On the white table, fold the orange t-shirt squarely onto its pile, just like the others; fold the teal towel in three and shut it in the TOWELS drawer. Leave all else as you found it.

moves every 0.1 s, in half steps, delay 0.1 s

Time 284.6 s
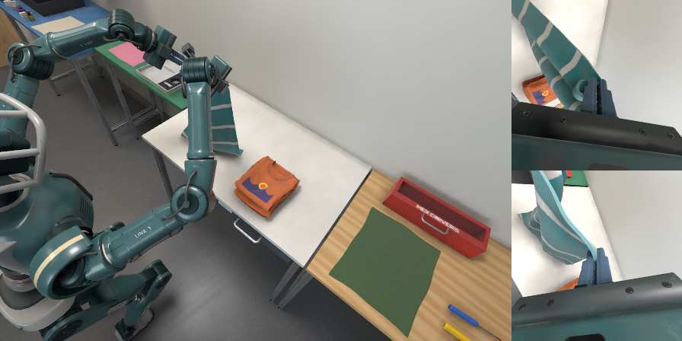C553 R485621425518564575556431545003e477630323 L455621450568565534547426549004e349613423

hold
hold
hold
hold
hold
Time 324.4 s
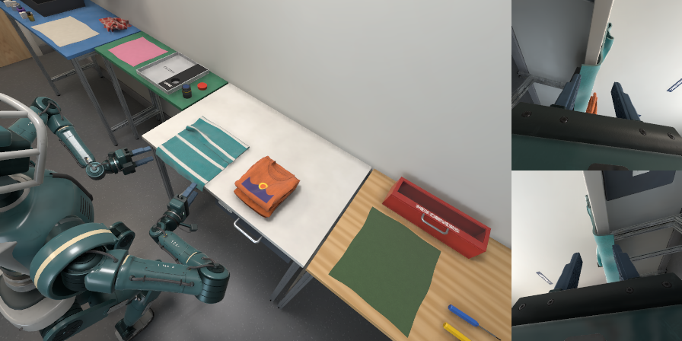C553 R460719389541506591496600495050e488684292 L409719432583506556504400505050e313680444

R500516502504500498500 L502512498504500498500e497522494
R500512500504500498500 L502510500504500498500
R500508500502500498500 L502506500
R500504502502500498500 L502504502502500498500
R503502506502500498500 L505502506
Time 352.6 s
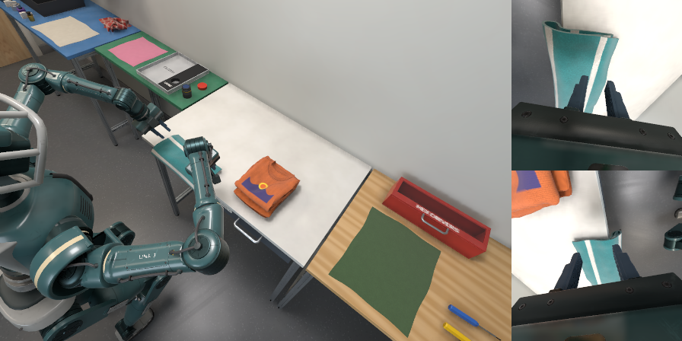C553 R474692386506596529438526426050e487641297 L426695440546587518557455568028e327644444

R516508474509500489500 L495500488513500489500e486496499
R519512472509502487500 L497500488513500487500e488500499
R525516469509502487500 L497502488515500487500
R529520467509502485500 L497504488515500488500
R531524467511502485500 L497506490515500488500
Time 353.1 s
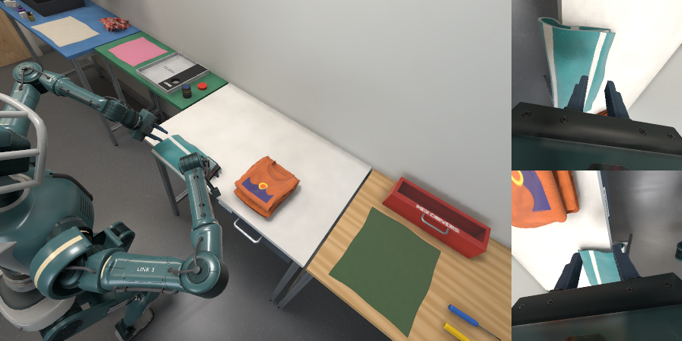C553 R479694379517591537441539429050e487644285 L425696437556577530551440561028e324643444

R531526467511502485500 L499508490515500488500
R531526465511504485500 L499508490517498488500
R531526467510504483500e491526445 L499510490517498488500
R529526467510504483500e487524451 L499512490517500488500
R525524469513504485500 L499512490517500486500
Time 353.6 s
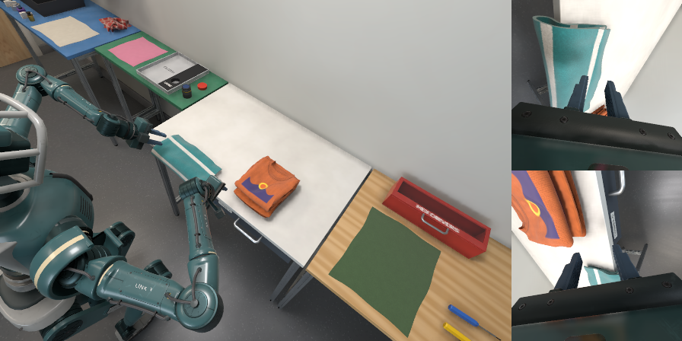C553 R487701369531584546447555436050e486652271 L424698434564565541543426551028e324646445

R523526472513502485500 L499514490515498487500
R523526472511502485500 L499514490515498488500
R521528472511504485500 L497514490515500488500
R521528472513504485500 L497514490515500488500
R519530472515504485500 L497514490515498488500
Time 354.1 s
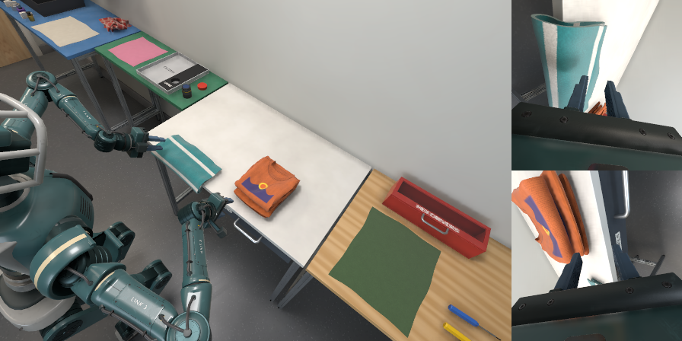C553 R494708362544572553454569444050e481661258 L424702431570551550534415540028e327653446

R519532472513504485500 L497514488515500488500
R519532472513504485500 L495514488513500489500
R518530474513504485500 L493514487513500489500e516526500
R516530474513504485500 L490514483513500489500e518524500
R514530477513504485500 L490514481513500489500
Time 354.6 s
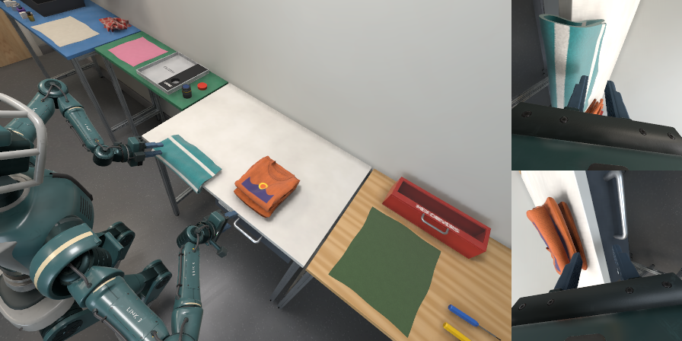C553 R499717354555558560463581455050e475666248 L423706428574536557524407528028e331661446

R512530477513502487500 L488514481513500489500
R512526479513502489500e497498492 L488516483511500489500
R510524481511502489500e500496498 L488516483511500489500
R506524481511502489500e502498502 L490518485511500491500
R506524481511502489500e504498504 L490518485509500493500e506542497
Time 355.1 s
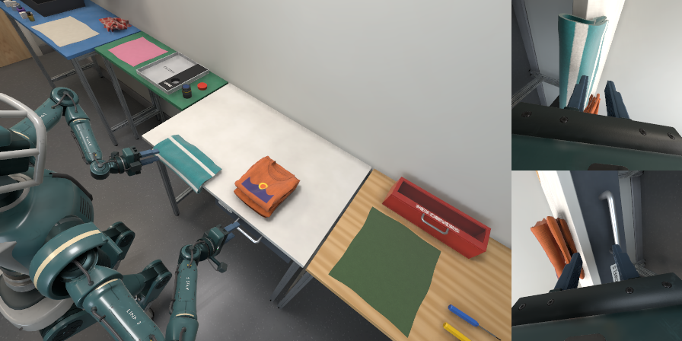C553 R502725348563544564472590467050e472667245 L419710423577521560514402516028e336669446

R502522484509500491500 L491518487509500493500e499546494
R502522484509500491500 L491520491509500493500e497542494
R502522482509500491500 L493520493507500493500e497536494
R502522482509502491500 L493520493505500493500e495536492
R500520484509502493500 L495522492505500493500e495536492
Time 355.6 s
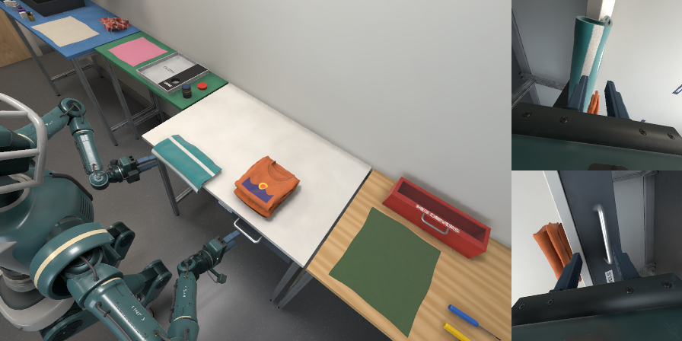C553 R503731343567531568480595476050e473668247 L417715420578510561507401508028e337680444

R501520486507500493500 L495522494506500495500e493534493
R499520486507500493500 L495522494506500495500e491532493
R497518486507500493500 L496522496e491526493
L498514498502500498500e495516494
R498504498
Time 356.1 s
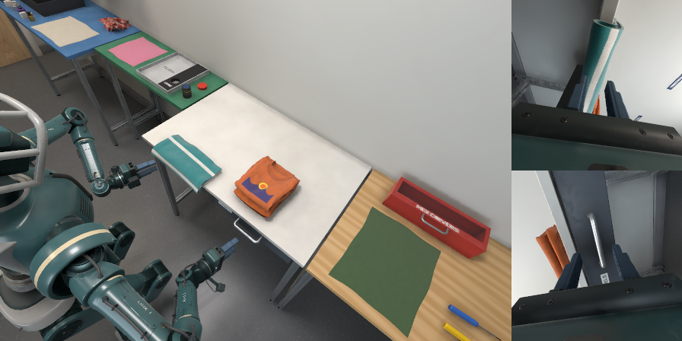C553 R503736339569521569486598484050e476669251 L416721418579504562503400503028e335689442

hold
hold
R507500509502498500496
R514502521504496498492
R518502524504494498500
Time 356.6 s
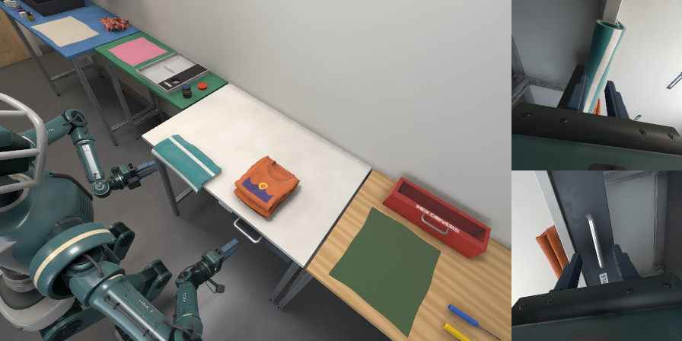C553 R503737339569520570487598484050e477670252 L416722418579503562502400503028e335690442

R516504523502494500500
R516502521502494500500 L500500500
R516502521502496500500e503510510
R514504521502496500500
R514506519500498500497
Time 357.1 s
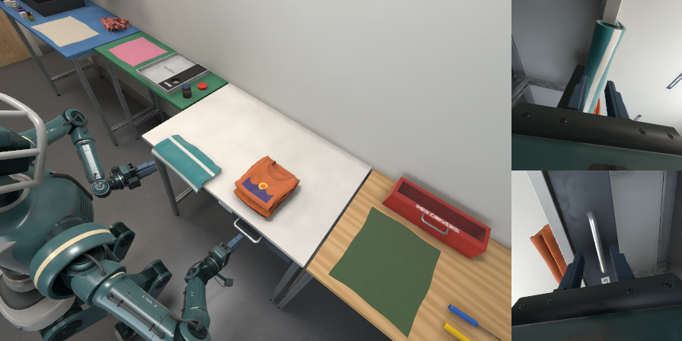C553 R508738346565518574489598487042e479671256 L416722418579503562502400503028e335690442

R516504521500498500497
R516504519500498500497
R514504519
R514504517500498500494
R514504517
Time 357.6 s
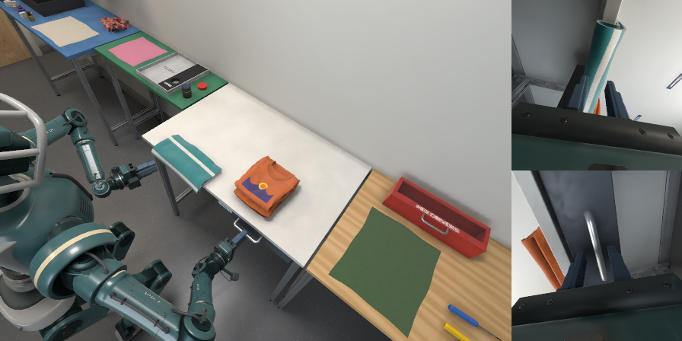C553 R512739351564517575489598487036e481673260 L416722418579503562502400503028e335690442

R514502517
R509502509
hold
hold
R500500500500500500490
hold
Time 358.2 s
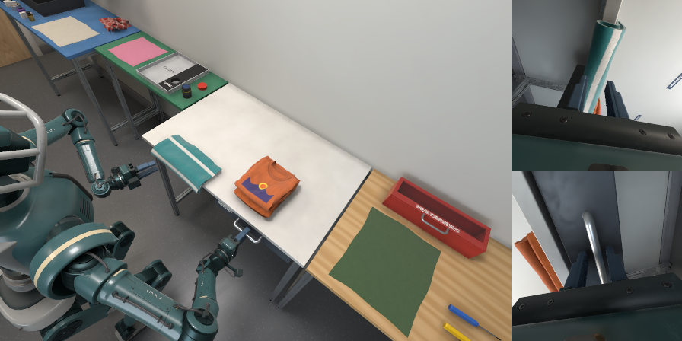C553 R515740354563517576489599487030e482674262 L416722418579503562502400503028e335690442

hold
hold
R500500500500500500480
hold
hold
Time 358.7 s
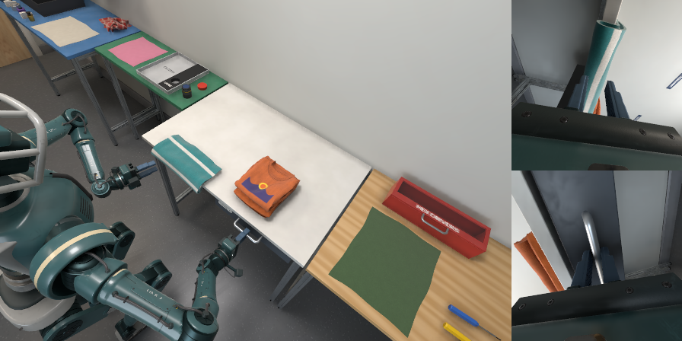C553 R515741354563518576489598486012e482674262 L416722418579503562502400503028e335690442

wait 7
R498494498
R493494493
R487494487
R482494482
R480494478
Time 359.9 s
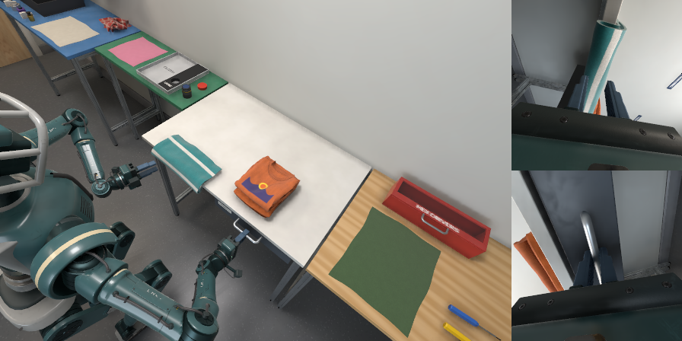C553 R514741353563518576489598486011e482674262 L416722419579503562502400503028e335690442

R478496476
R478496476
R475496474
R475496472
R473496470
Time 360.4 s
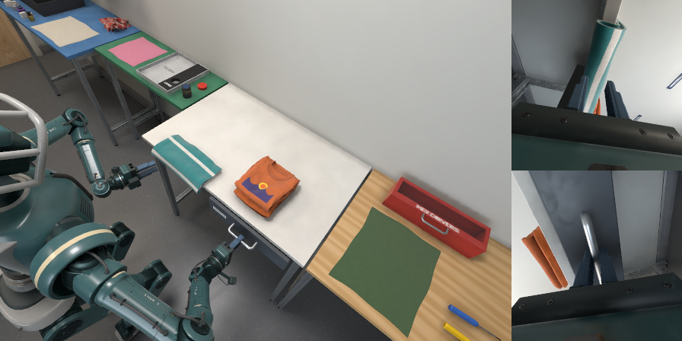C553 R509741347563518576489598486012e480673257 L416722418579503562502400503028e335690442

R471496469
R471496469
R471496469
R469496469
R469496467
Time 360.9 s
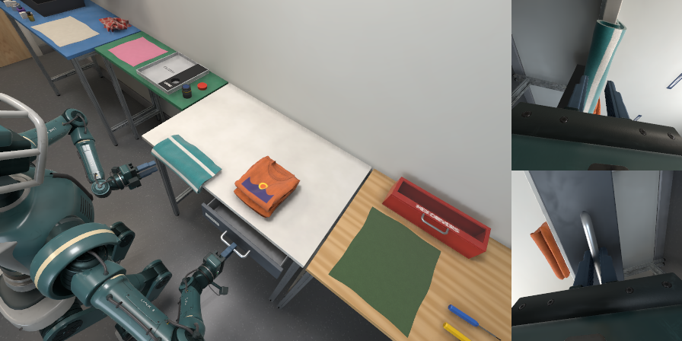C553 R502740338563518576489598487012e477671252 L416722418579503562502400503028e335690442

R469496467
R469496467
R469498469
R469498469
R469498471
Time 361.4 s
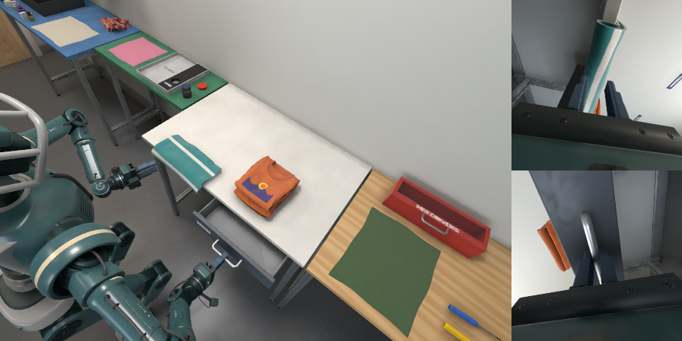C553 R494740329563517575489598487012e474669247 L416722418579503562502400503028e335690442

R469498471
R471498473
R474498476
R476498478500498500500
R476498480
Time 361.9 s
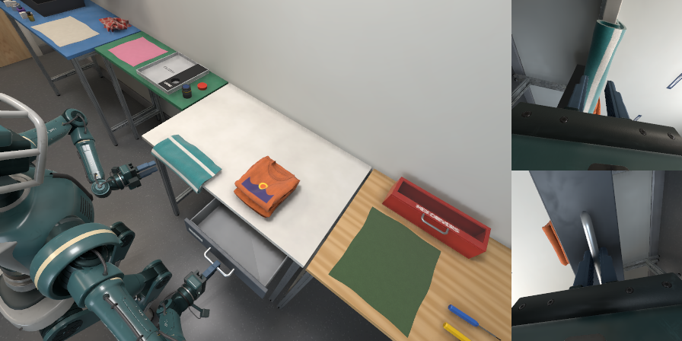C553 R488740321563517575489599487012e471667245 L416722418579503562502400503028e335690442

R478498482
R478498484
R481498486
R485498491
hold
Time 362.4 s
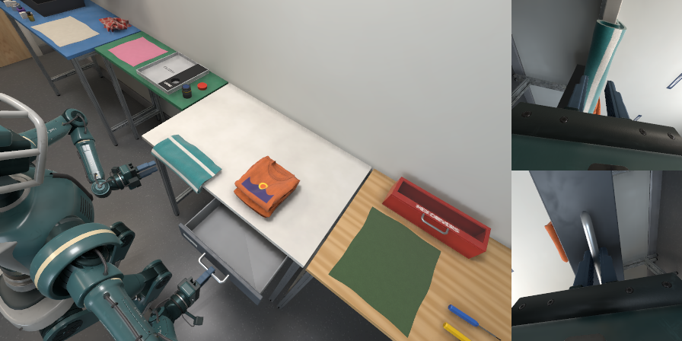C553 R484740316563517575489599487011e470666243 L416722418579503562502400503028e335690442

hold
hold
R492498499
R489498495
R487498493
R487498493
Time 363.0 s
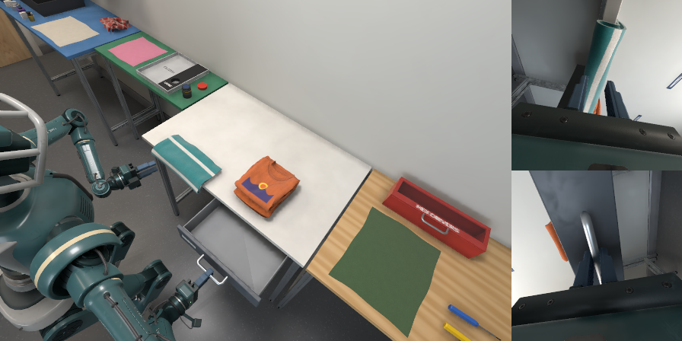C553 R483740315563517575489599487011e470666243 L416722418579503562502400503028e335690442

R487498491500496500500
R487498491
R487498491
R487498491
R487498491500498500500
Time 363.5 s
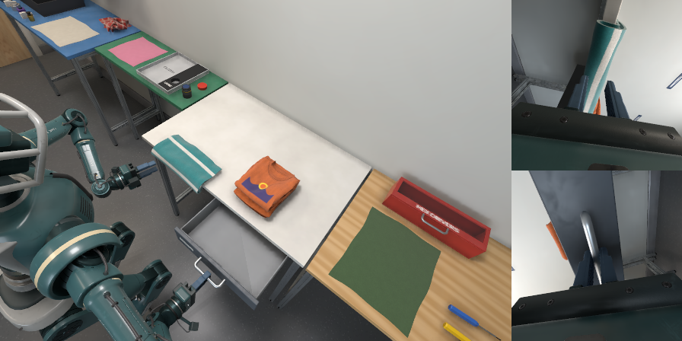C553 R481740312563517576489599487012e470665243 L416722418579503562502400503028e335690442

R487498493
R487498491
R487500491
R487500491
R487500491
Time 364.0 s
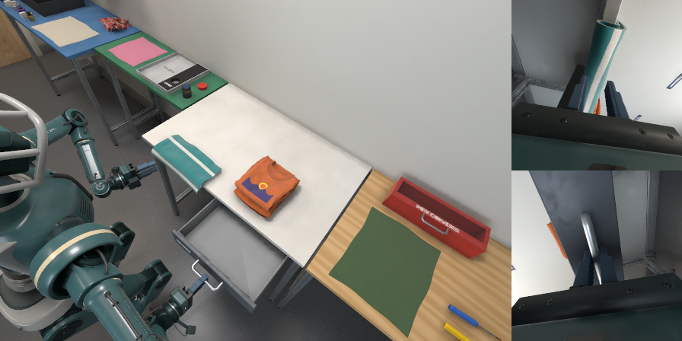C553 R479740310563517576489599487011e470665243 L416722418579503562502400503028e335690442

R487500491
R489500491
R489500491
R487500491
R487500489
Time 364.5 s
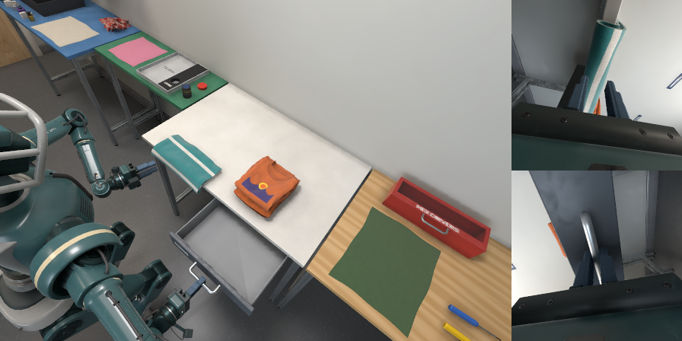C553 R477740308563517576489599487011e470665243 L416722418579503562502400503028e335690442

R487500491
R489500491
R489500491
R487500489
R487500489
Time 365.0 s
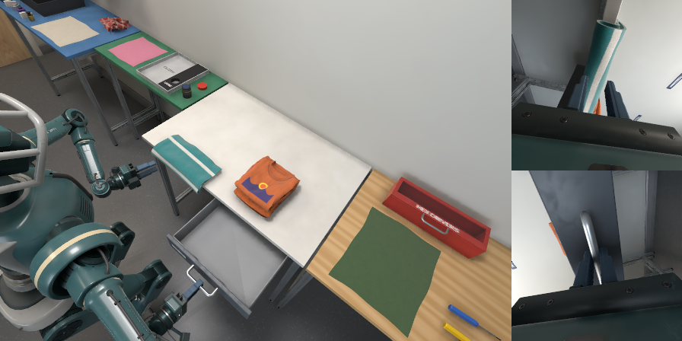C553 R475740305563517576489599487011e470665243 L416722418579503562502400503028e335690442

R489500491
R489500491
R489500489
R489500489
R489500489
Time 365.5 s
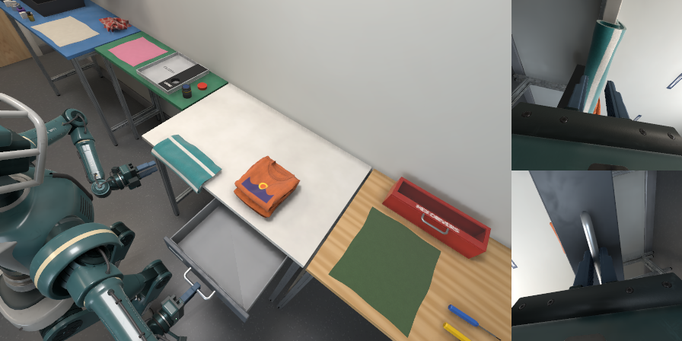C553 R473740303563517576489599487011e470665243 L416722418579503562502400503028e335690442

R489500489
R489500491
R489500491
R489500491
R489500491
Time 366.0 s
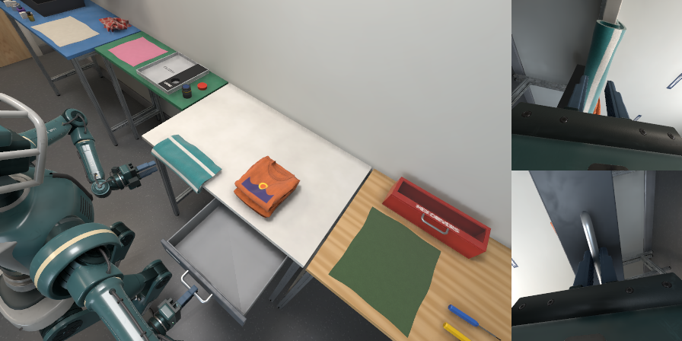C553 R471740300563517576489599487011e470665243 L416722418579503562502400503028e335690442

R489500491
R489500487
R500500500500500500500
hold
hold
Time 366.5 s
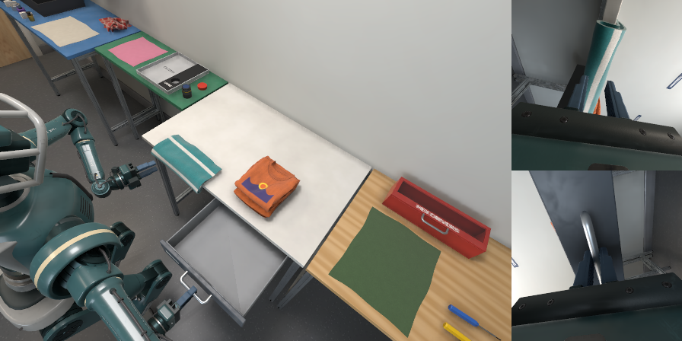C553 R471740300563517576489599487011e470666243 L416722418579503562502400503028e335690442

R498500498
hold
R498500498500500500522
hold
hold
R500500500
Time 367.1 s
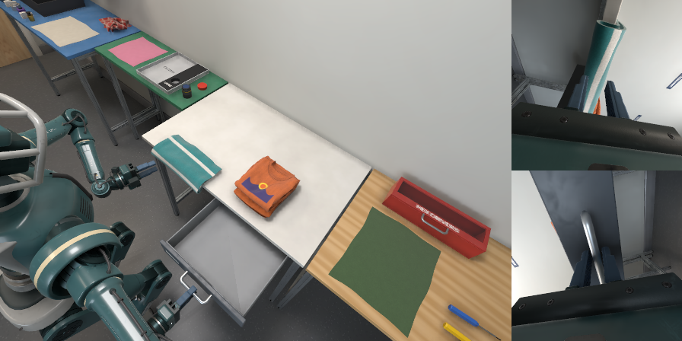C553 R470740300563517576489599487023e470666243 L416722418579503562502400503028e335690442

hold
hold
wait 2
B499500500
B491500500
B477500500
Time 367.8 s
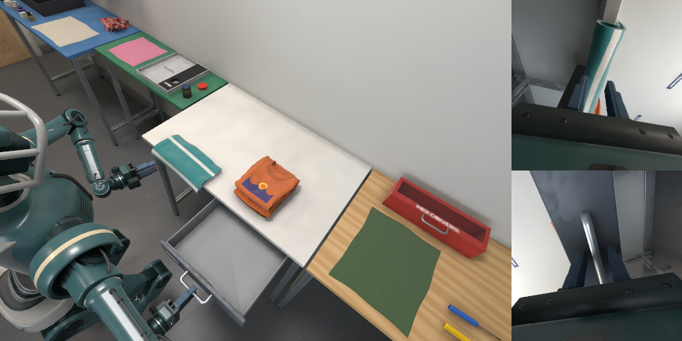C553 R470740299563517576489599487033e470666243 L415722418579503562502400503028e335690442

B462500500
B450500500
B444500500
B443500500
B447500500
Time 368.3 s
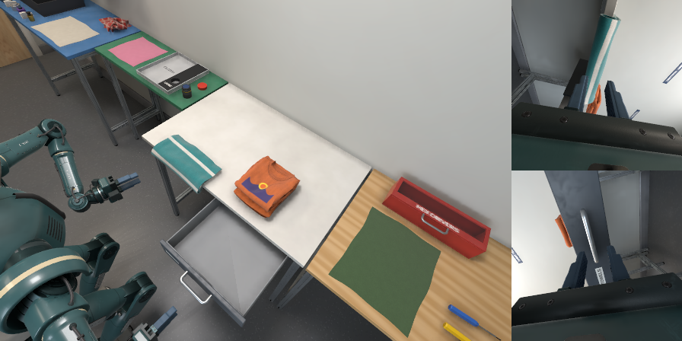C553 R455740281563517576489599487033e456666227 L400722399579503562502400503028e321690425

B455500501
B467500501
B482500500
hold
hold
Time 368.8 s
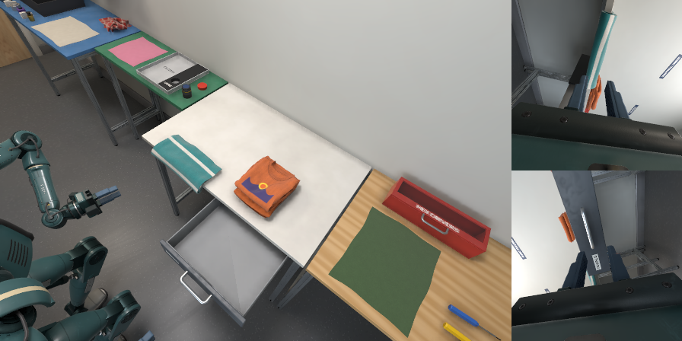C553 R442740266563517576489599487033e443666210 L388722385579503562502400503028e307690408

hold
hold
hold
R514500525 L504500504500500500506
R531500547498500500496 L509500507500500500512e492506499
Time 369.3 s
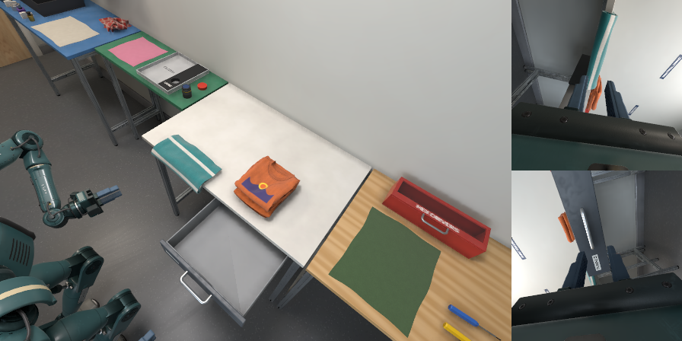C553 R443740267563517576489599487033e443666210 L388722386579503562502400503028e307690409

R536498557 L509500511
R531496553 L509502511500498500512
R529496551 L511502509
R527498548 L509502509
R523496546 L509500509
